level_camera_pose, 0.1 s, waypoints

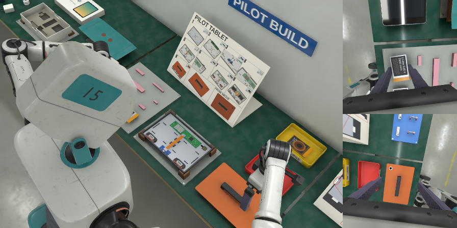R 311 1147 540, 0 100 0, -73 0 -69, 128. L -238 1290 1062, 0 100 1, 66 -1 75, 57. Base. Camera 1313, 2 80 60, 100 -3 0
R578787385500600500427500431128 L440823515500600501566499575057 B500500500

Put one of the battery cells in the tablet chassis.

R578787385500600500428500431128 L440822515500600500566500575047
